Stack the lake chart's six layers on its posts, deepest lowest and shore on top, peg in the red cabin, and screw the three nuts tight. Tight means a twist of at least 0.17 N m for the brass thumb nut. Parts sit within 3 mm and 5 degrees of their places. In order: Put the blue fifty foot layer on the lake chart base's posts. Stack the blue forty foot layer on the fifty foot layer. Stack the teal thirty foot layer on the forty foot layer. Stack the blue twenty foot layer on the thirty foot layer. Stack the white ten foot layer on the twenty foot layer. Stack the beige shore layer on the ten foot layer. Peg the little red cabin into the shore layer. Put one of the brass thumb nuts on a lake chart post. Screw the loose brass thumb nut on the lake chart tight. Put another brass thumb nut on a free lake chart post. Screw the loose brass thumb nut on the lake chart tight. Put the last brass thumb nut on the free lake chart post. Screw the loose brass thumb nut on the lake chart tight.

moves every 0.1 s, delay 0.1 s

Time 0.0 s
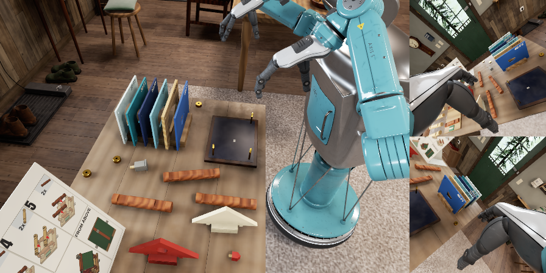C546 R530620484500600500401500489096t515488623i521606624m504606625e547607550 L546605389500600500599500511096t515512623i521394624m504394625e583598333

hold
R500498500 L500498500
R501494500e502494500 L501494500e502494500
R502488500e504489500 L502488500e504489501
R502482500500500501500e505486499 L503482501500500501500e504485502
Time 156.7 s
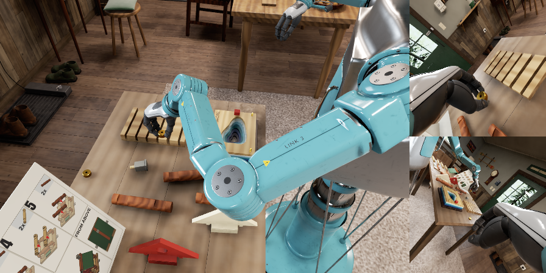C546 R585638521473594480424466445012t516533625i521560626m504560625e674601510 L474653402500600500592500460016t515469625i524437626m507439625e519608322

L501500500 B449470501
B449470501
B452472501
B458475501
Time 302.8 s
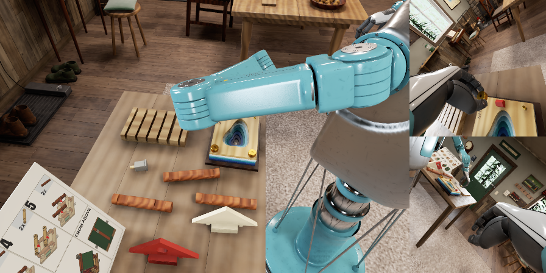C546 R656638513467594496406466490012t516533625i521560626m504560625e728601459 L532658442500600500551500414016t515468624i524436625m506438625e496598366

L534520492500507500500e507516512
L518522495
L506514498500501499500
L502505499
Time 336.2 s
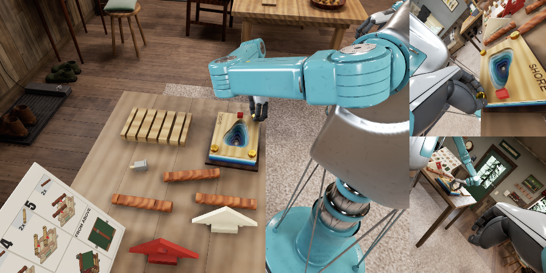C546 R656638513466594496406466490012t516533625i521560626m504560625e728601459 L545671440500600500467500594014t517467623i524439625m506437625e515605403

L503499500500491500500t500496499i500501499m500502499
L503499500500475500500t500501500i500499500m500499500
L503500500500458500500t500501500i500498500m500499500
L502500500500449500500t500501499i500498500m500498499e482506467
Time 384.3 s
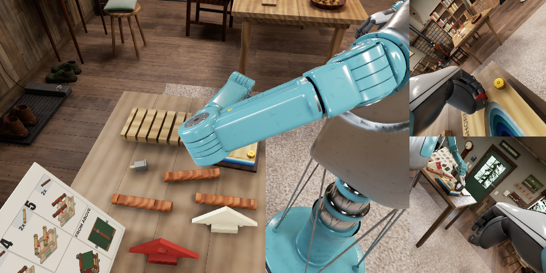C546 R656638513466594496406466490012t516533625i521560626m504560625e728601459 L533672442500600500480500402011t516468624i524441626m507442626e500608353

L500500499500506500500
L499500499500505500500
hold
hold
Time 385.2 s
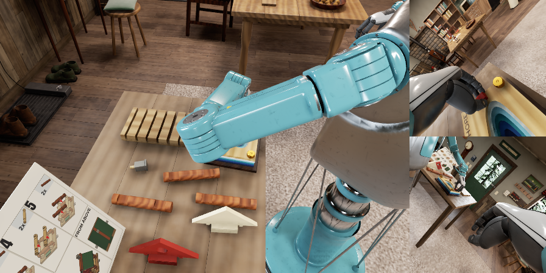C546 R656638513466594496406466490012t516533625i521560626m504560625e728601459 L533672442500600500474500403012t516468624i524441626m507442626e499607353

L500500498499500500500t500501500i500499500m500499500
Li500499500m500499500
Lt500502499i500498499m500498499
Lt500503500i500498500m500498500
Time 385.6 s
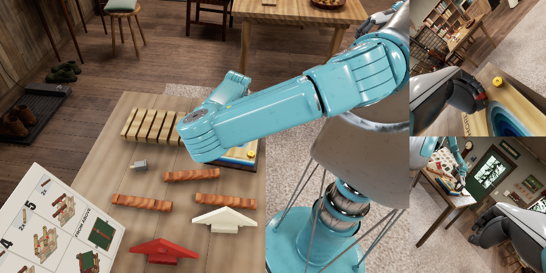C546 R656638513466594496406466490012t516533625i521560626m504560625e728601459 L533671442500600500474500403015t516470624i524439626m507440626e499607353

Lt500506500i500493499m500492499
Lt500507501i500491500m500490500
Li500493500
Lt499502500m500496500
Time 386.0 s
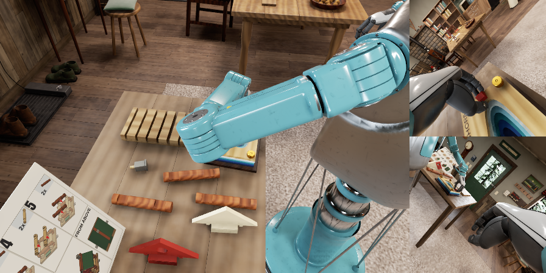C546 R656638513466594496406466490012t516533625i521560626m504560625e728601459 L533672442500600499474499403028t516475624i524432625m507432626e499607353

hold
hold
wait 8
L500487500
L499474501
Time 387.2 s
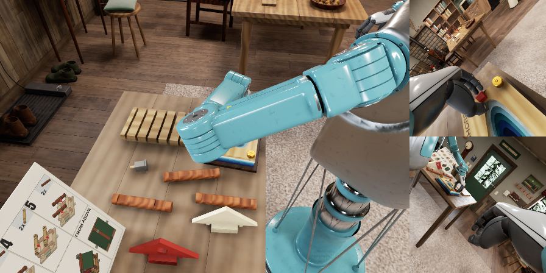C546 R656638513466594496406466490012t516533625i521560626m504560625e728601459 L533671441500600499474499404031t515476624i524430626m507430626e499606353

L499467501
L500466500501500500500
L500469500
L500475500
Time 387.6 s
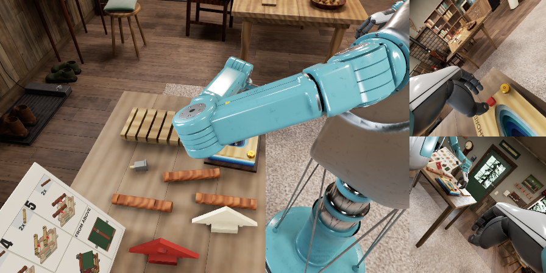C546 R656638513466594496406466490012t516533625i521560626m504560625e728601459 L532657442500600501474501403031t515476624i524430626m507430626e496601352

L500485500
hold
L500500500
hold
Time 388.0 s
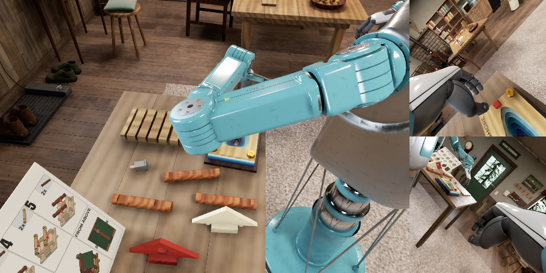C546 R656638513466594496406466490012t516533625i521560626m504560625e728601459 L532652442500600500474500403031t515476624i524430626m507430626e496599352

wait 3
L503486500t500505500i500495500m500495500
L507470499t500511500i500489500m500489500e496487504
L508461498t500516500i500485500m500484500e495483505
L509460498t500514500i500487500m500486500e495484506
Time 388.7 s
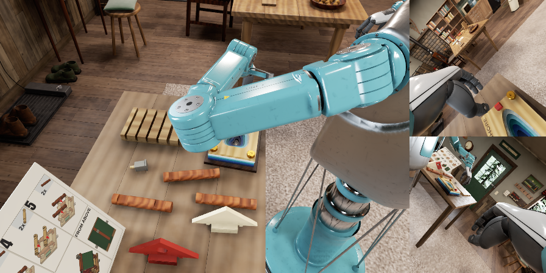C546 R656638513466594496406466490012t516533625i521560626m504560625e728601459 L534643442500600501474501404044t515483624i524423626m507423626e494595353

L508465498
L506473499
L503484500
hold
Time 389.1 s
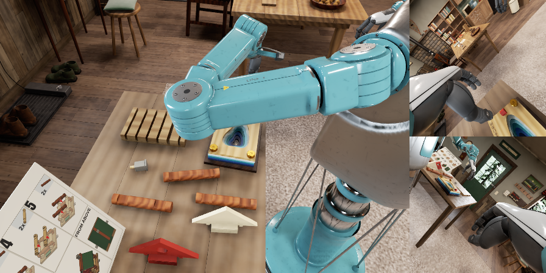C546 R656638513466594496406466490012t516533625i521560626m504560625e728601459 L537630441500600501474501404066t515494624i524413626m507412626e493591356

L500500500
hold
hold
hold
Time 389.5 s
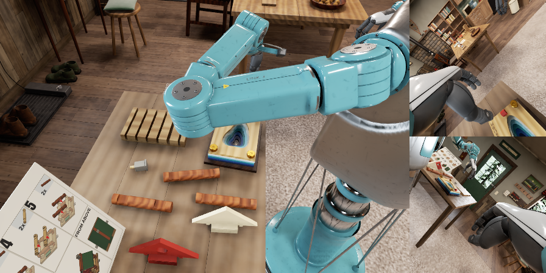C546 R656638513466594496406466490012t516533625i521560626m504560625e728601459 L537629441500600500474500404067t515494624i524413626m507412626e493591356

L500500500
hold
hold
hold
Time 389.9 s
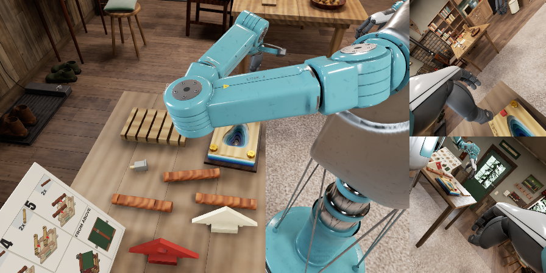C546 R656638513466594496406466490012t516533625i521560626m504560625e728601459 L537629441500600500474500403067t515494624i524413626m507412626e493591356

hold
hold
hold
hold
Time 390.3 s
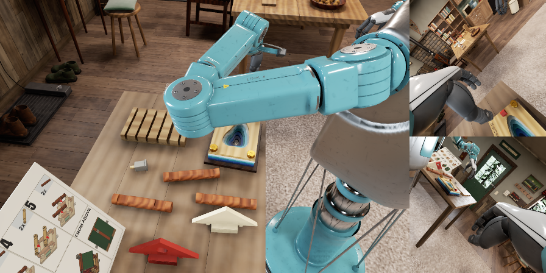C546 R656638513466594496406466490012t516533625i521560626m504560625e728601459 L537629441500600500474500403067t515494624i524413626m507412626e493591356

done
